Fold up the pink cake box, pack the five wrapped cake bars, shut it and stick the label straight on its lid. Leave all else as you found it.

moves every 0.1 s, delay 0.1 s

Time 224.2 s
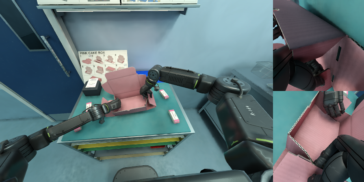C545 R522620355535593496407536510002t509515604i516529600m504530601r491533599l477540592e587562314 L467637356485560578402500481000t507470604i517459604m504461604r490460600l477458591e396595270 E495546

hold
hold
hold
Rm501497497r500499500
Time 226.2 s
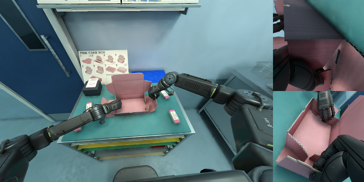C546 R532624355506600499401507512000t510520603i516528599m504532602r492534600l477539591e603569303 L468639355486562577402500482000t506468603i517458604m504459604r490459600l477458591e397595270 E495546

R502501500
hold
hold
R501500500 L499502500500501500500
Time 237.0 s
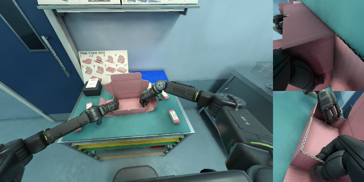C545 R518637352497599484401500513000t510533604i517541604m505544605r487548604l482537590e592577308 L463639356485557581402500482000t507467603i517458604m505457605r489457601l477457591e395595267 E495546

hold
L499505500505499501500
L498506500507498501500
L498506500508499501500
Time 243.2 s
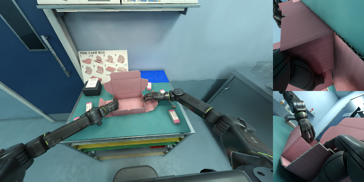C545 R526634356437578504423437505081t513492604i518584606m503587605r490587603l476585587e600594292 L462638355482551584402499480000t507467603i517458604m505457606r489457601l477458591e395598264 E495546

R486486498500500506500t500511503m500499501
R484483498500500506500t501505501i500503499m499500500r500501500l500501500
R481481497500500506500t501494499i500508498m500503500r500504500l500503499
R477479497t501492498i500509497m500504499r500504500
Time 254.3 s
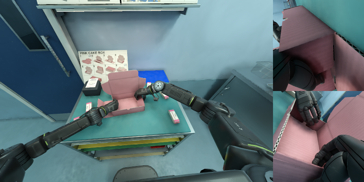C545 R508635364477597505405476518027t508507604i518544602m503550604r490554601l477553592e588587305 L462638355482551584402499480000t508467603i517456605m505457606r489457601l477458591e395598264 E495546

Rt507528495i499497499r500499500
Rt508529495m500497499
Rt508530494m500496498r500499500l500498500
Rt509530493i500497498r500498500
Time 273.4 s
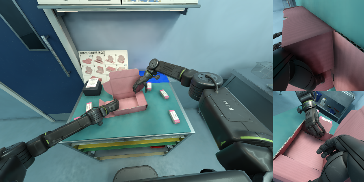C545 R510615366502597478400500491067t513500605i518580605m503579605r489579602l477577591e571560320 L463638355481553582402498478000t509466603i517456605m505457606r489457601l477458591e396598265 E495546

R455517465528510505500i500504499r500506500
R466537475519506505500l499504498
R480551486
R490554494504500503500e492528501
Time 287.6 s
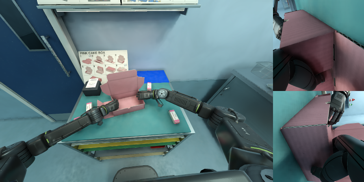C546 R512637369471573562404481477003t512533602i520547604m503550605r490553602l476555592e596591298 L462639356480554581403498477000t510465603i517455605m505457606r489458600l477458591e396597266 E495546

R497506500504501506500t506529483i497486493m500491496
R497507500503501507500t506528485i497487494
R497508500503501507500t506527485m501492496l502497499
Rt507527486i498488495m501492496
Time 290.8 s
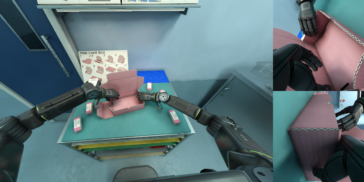C546 R511638369466567566406475477003t509533602i516547604m503550605r490554602l476558592e596597293 L462623355490596528407501463041t513488604i518434605m504434606r489433602l477431592e395578281 E495546

L458473470486495481500t500517500i500484500m500484500r500485500l500488498
L447489463488495480500t500516499i500487500m500484499r500487500l500489496
L448503463491495482500t500510499r500491500l500491496
L455510469493496485500i500495500r500494500
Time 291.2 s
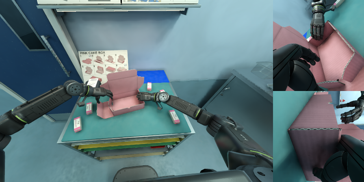C546 R512638369466567566406475477003t509533602i516547604m503550605r490554602l476558592e596597294 L449617344509599514410514458078t513506604i518417605m504415605r489416602l477417589e385574268 E495546

Rl499496499 L469509478495497490500i500497500m500498500
hold
hold
L497501498
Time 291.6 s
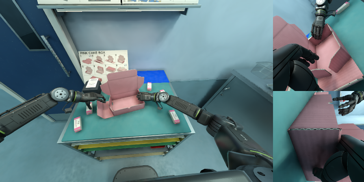C546 R512638370466567566406475477003t509533602i516547604m503550605r490554602l476557592e596597294 L442619339517598510413520455081t513508604i518414605m504413605r489413602l477415587e382573260 E495546

hold
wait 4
Rt512528484r500495498 L501500499
hold
hold
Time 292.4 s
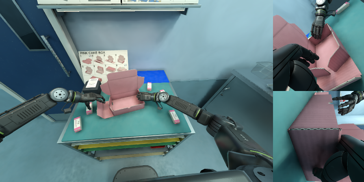C546 R512638369466567566406475477003t509533602i516547604m503550605r490554602l476557592e596597294 L441620339517598510413520455081t513508604i518414605m504413605r489413602l477415587e381573260 E495546

L500500499
hold
hold
R500500500500500500500
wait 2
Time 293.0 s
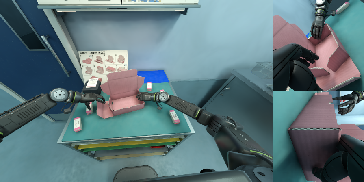C546 R512637369466567566406475477003t510533602i515548604m503550605r490553602l476556591e596596294 L441620338517598510413520455081t513508604i518414605m504413605r489413602l477415587e381573259 E495546

R500500499
Ri501484492m501491495r500497499
R500499499500500500500
hold
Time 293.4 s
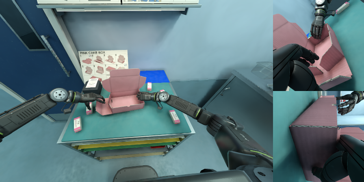C546 R512637369466567566406475477003t511533602i518548604m503550605r489552602l476555591e596596293 L441620338517598510413520455081t513508604i518414605m504413605r489413602l477415587e381573259 E495546

hold
Ri498483492m500491496
Rt508527486m500492496
R500502498500499501500t504514495i499492497m500496499r500499500
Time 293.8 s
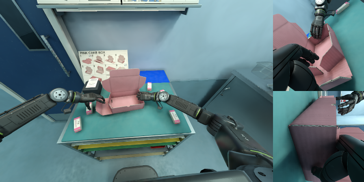C546 R512637369466567566406476477003t512533602i518548604m503550605r489552602l476555591e596596294 L441620338517598510413520455081t513508604i518414605m504413605r489413602l477415587e381573259 E495546

R500503498t500499500i501499500m501500500r500501500l500501500
R499504498500498502500t500499500i502500500m501501500l500502500
Rt501499500i501501500m500501500r500502500l500502500
R500503499m500501499
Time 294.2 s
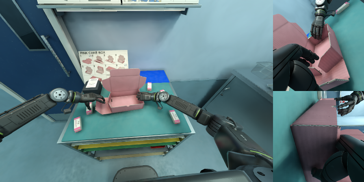C546 R511638369465567566406474476007t510530603i519549605m504551605r489553602l476556591e596597293 L441620338517598510413520455081t513508604i518414605m504413605r489413602l477415587e382573259 E495546

R501503499500500500500i500500499r500499500l500499500
Ri500499499
Rt502501499
Rt502502499i500498499
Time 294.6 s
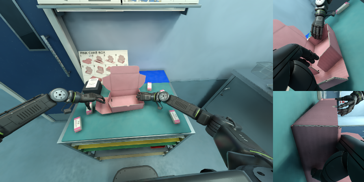C546 R511638369465567565406474476009t511530603i519551604m504552604r489553602l476555591e596597293 L441620338517598510413520455081t513508604i518414605m504413605r489413602l477415587e382573259 E495546

hold
Rt502499501i499501501m500501501r500496500l501495501
Rt502505499i498499500m500499500
Rt502512496i498495498m500497499r500499500
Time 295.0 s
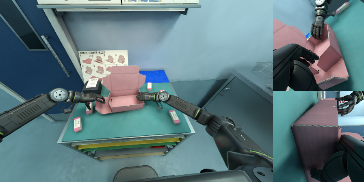C546 R511638369465568565406474476010t512529603i518552605m504553605r489552602l476553592e596597293 L441620338517598510413520455081t513508604i518414605m504413605r489413602l477415587e382573259 E495546

Rt502511497r501497499
Rt501508498i500497499l501497499
Rt501505499i500500501m499500500r500498499
R499501500502500499500t502511496i500496500m500498500r500498499l501497499
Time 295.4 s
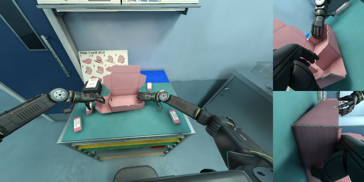C546 R512638369465568565406474476006t512531603i517549604m504551604r490551602l476552592e596597293 L441620338517598510413520455081t513508604i518414605m504413605r489413602l477415587e381573259 E495546

R500499501502500498500i500496499
R500498502503500496500t502514494i500495498m500497499
R500497502503500494500i500494498m500496499
R500497501503500493500t502518493i500491497m500495498l500498500
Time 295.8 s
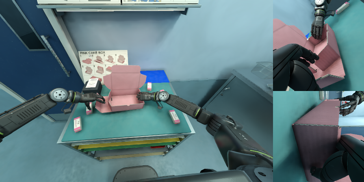C546 R512638370467568566406479475005t513532602i517549604m503550604r490551602l477551592e596595295 L441620338517598510413520455081t513508604i518414605m504413605r489413602l477415587e381573259 E495546

R501496500503500493500t502520492i500490497r500498499
R501497499503500495500m500495498
Rt501517493r500498500l500498499
Rt500514494i499492497r500499500
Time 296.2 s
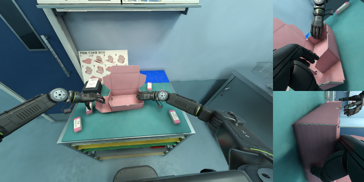C546 R512637370472568568404486475004t513533603i518549605m503550605r489550602l476550592e597592296 L441620338517598510413520455081t513508604i518414605m504413605r489413602l477415587e382573259 E495546

Rt500510496i499494498m501496499
Rt499508497i499495498m501497499l500499500
Rt499507498i500496499m500498499
Rt499506498i500497499
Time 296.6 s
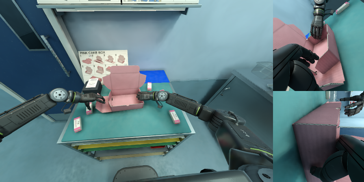C546 R512637370472568568404486474005t513531603i517549605m504549605r489550602l476550592e597592296 L441620338517598510413520455081t513508604i518414605m504413605r489413602l477415587e382573259 E495546

Rt499506498i500498499m500499499r500500501
Rt499505498
hold
Rt500508497i500497499m500498499r500497499
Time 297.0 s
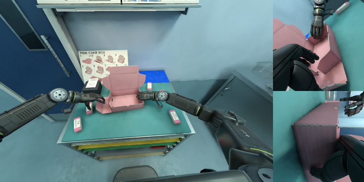C546 R512637370472568568404486474006t513531603i518549605m504550604r489551603l476550592e597592296 L441620338517598510413520455081t513508604i518414605m504413605r489413602l477415587e382573259 E495546

R501498497t500512496i500495499m500497499
R502498496t500515494i500494498m500496498r500497499
R502498496500500500500m500496499
Rt500513495
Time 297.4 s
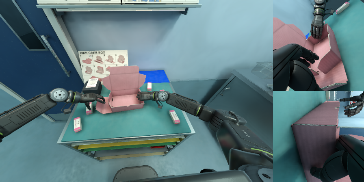C546 R512637369472568568404486474005t512532603i518549605m503549604r489550602l476550592e598591296 L441620338517598510413520455081t513508604i518414605m504413605r489413602l477415587e382573259 E495546

Rt500512496
Rt500511496i499496498
Rt500510497i499497499m500498499
Rt500509497
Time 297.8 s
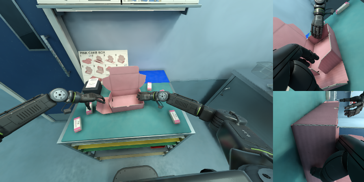C546 R512637369472568568404486474005t512531604i517549604m503549605r489549602l476550592e598591296 L441620338517598510413520455081t513508604i518414605m504413605r489413602l477415587e382573259 E495546

R500499498501500499500t500515494i500494498m500496498
R500499497501500496500t503527486i500487494m501493496r501496499l500498500
R500499496503500492500t505536477i499481491m501490494r501495498e501486509
R500499497503500490500r501494498l500497499e500484511
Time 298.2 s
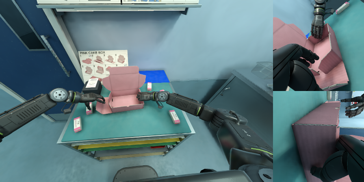C546 R512637369475568568404490474003t513533603i519548604m504549604r490549602l476550592e598590297 L441620338517598510413520455081t513508604i518414605m504413605r489413602l477415587e381573259 E495546

R500500498503500490500m500490495
R500500498502500493500l501497499
R502500497501501496500i498481491l501498500
R507499491501504498500m500489495
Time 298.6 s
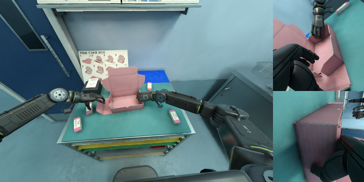C546 R512637368481569570403499474003t513533603i519549605m504549604r490548602l476548591e598586299 L441620338517598510413520455081t513508604i518414605m504413605r489413602l477415587e382573259 E495546

R511500485501508500500
R514500481501510500500
R516500479501511501500i500480490
R516499479501512501500
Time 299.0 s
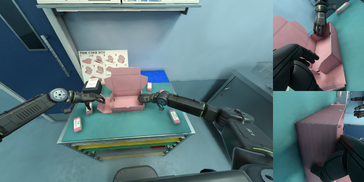C546 R516637364487569571402501482003t513533603i516549605m503548604r490548602l476548592e601588296 L441620338517598510413520455081t513508604i518414605m504413605r489413602l477415587e382573259 E495546

R516499480501512501500
R513499483501510500500
R511500487501508500500
R507500492
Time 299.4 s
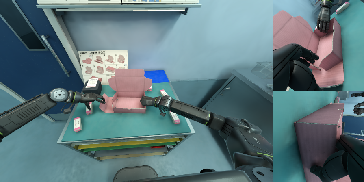C546 R521637358496569573400500494003t514533603i519549605m504548604r490548602l477548592e605594287 L441620338517598510413520455081t513508604i518414605m504413605r489413602l477415587e381573259 E495546

hold
hold
R501499498
hold
hold
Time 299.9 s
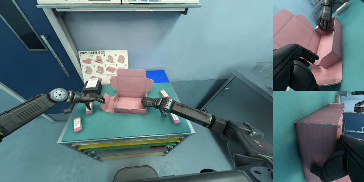C546 R522637357498568573400500497003t514533603i519549605m504548604r490548602l477548592e606594286 L441620338517598510413520455081t513508604i518414605m504413605r489413602l477415587e382573259 E495546

hold
R500500499500498500500
R501500499500496500500 L503497499t500501500i500498499m500499500r500498500l500498499
R501501499500492500500 L516487502500501502500t500503499i500497499m500497500r500497500l500497499
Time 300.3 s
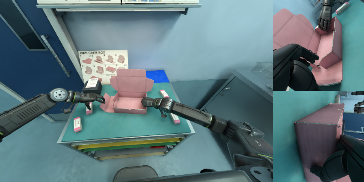C546 R522637357497569573400500496003t514533603i519549605m504548604r490548602l477548592e606594286 L441620338517598510413520455081t513508604i518414605m504413605r489413602l477415587e382573259 E495546

R502501499500490500500 L534476506500503504500
R502500500499490501500 L555477511500505507500
R502500501497492501500 L572485515500506508500
R502500501 L582493517500507509500
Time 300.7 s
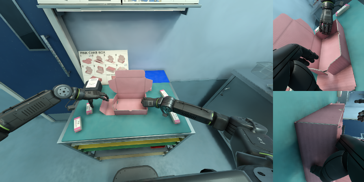C546 R522637357491569572401501487003t514533603i519549605m504548604r490548602l477548592e608590288 L449615340514599509411517457081t513511603i518411604m504410605r489410602l477414587e384573265 E495546

R502499500498497500500 L585498518500507510500e549507564
R501499499 L583506517501507510500e555506561
L576519515501506509500
L555541511501505506500
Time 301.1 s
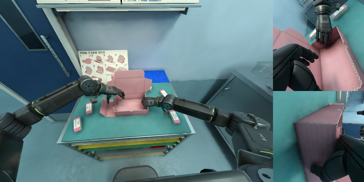C546 R522637357488571569402500483003t514533603i519549605m504548604r490548602l477548592e608586290 L477615347503600508407505465081t513511603i518411604m504410605r489410602l477413586e402577288 E495546

Rt502534477i497480490r500496499 L532560506
L513564502
L504556499
L500537499
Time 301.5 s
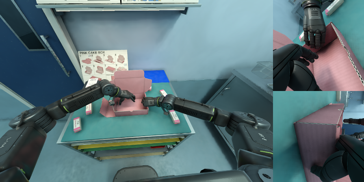C546 R522637357488571569402500482003t513533603i518549605m504548604r489548603l476548592e608586290 L488631349499600508405502468081t513511603i518411604m504410605r489410602l477413586e411585291 E495546

L499520498
hold
hold
hold
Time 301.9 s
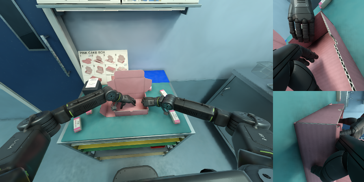C546 R522637357488571569402500482003t513533603i518549605m503548604r489548603l476548592e608586290 L488638349499600508405502468081t513511603i518411604m504410605r489410602l477413586e412587290 E495546

hold
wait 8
Rt503534478m501488494r501495498l499499500
hold
hold
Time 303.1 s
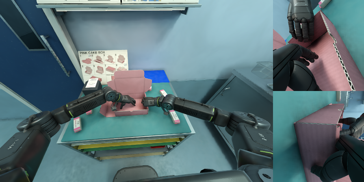C546 R522637357488571569402500482003t513533603i518549605m505548604r490548603l476548592e608586290 L488638349499600508405502468081t513511603i518411604m504410605r489410602l477413586e411587290 E495546

hold
Rm499489494l501499500
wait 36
L499506499
L498513500
L498518500
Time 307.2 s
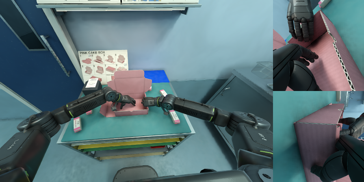C546 R522637357488571569402500482003t513533603i518549605m505548604r490548602l476548592e608586290 L488640349499600508405502468081t513511603i518411604m504410605r489410602l477413586e412588290 E495546

R500499499500501501500t502532480i499481491r500496499l501499499 L498518499
R500499498501504503500t501528484i499484493m499490495r500497499 L499513499
R499499497502507506500t500526486i499485494m499491495 Lt500499501
R499498497502510508500t500524488i500486494l501499500
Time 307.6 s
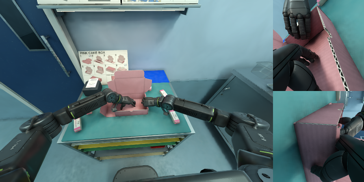C546 R522637358488571570401499484003t513533603i517549605m505549604r489548603l477548592e607587291 L488642350500600509405502468081t512512602i518411604m504411604r489410602l477413586e412589291 E495546

R499498497502511510500t500522489i500488495m499492496l501499500 Lt501498501
R499499498501509513500t500521490i500490496m500493496 Lm499499502
R499500498500505515500t500520491i499492497r501496499 Lt501497501
R499502499500502515500t500518493i499494498m500494497
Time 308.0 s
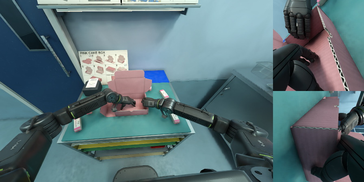C545 R521638357488569572401488494004t511531603i518547604m504549604r489550603l477551593e607593286 L488642350500600509405503468081t512512603i518411604m504411604r489410602l477413586e412589291 E495546

R499503500500501513500t501517493i500496498m500495497l500496499 Lt502497501m498499502
R499505500500501511500i500497499m500496498
R499506501500501509500t503517493i500499499 Lt502496501m498498502
R499506501t504520492i500498499
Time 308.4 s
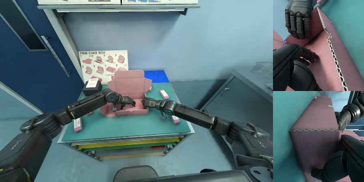C545 R521638358479567571403474496005t508529604i518545604m504548604r490550604l476554593e608593285 L488642351500600509405503468081t511512603i518411604m503411605r489410602l477413586e412589292 E495546

R499506501500500504500t506525489i499497499m500496498l501493498 L498512500t503496501
Rt507527488
Ri500496499m500495498 Lt504496501
Rt508527488i500497499m500496498r500494498l500493499 Lt504496501
Lt504495501m499499500
Rt509526488i500499499 Lt505495501
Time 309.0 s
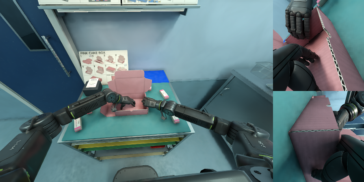C545 R521638358478567571404472497005t508529604i518544603m503547604r489550604l476554593e608593286 L488642351500600509405503468081t511511603i518411604m503410606r489410602l477413586e412589292 E495546

Rt509525489m500497498
Ri500499500l500492498 Lt505497501
Rt509525489 Lm499501501
Rt510527488 L499512500499500500500t506497500
Ri500498499 L499512500
Rt510526488m501497499 Lt506496501
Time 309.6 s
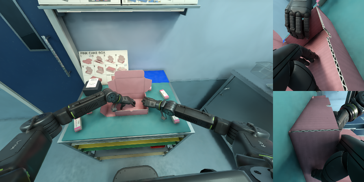C545 R521638358478567571404472496005t509529604i518545604m503548603r489550604l475554593e608593285 L488642351499600509405502469081t512511603i518411604m503409605r489410602l477413586e412589292 E495546

Rt510526489i500499500 Lm500501501
Rt511526489 Lt507496501m500502501
Rl499493499
Rt511525489i500500499 L499512500m500502502
Rt511524490m500498499
Ri500501500l499492498
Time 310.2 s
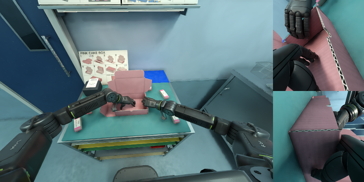C545 R521638358478567571404472496005t509528604i518545604m504548604r489550604l475554593e608593285 L487642351499600509405502469081t512511602i518411604m504409605r489410602l477413586e413589292 E495546

Rt511525489i499500500
Rt512527487i499493497
Lm499503501
Ri500494498
Rt512528487i500495498
hold
Lm499504502
Rt512527487i500496498
Rt512527488
hold
Lt507496501
hold
Rm500499500 Lm499505502
hold
Rt513527488
hold
Ri499497499
Rt512526488
hold
Rt512526489 Lt506495501m499505502
Ri500497499
Rt512525489
Lm499506502
Ri500498499 Lt505496501
Rt512525490m499500500
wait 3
Rt512524490
Lm499506502
Lt505496501
R499508501 Lt504495501
R499510501t512525489
R499511501
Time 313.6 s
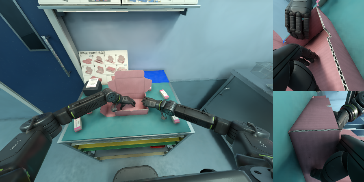C545 R521638358478567571404472496006t510528604i517544603m503548604r489550604l475554593e608593286 L488642351500600509405503469081t512511602i518411604m503410605r489410602l477413586e412589292 E495546

Rt505522491i500495498m501496498r501493497l502492498 Lm499507502
R499511501
hold
Rl501494499
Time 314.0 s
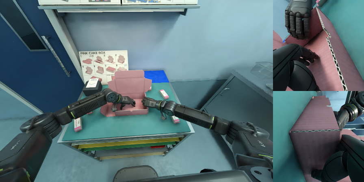C545 R521638358478567571404472496005t508528604i517543603m503547604r489549603l476553593e608593286 L488642351500600509405503469081t512511602i518411604m503410605r489410602l477413586e413589292 E495546

Rt507523492r501494498 Lm500507502
hold
hold
Lm500508502
hold
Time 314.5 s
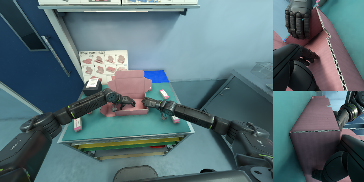C545 R521638358478567571404472497005t507528604i517543603m503547604r489550604l475554593e608593286 L488642351500600509405503469081t512511602i518411604m503410605r489410602l477413586e412589292 E495546

hold
Rt507522492m500498499
hold
Lm501508501
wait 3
Lm501509502
hold
hold
Lm501509503
hold
hold
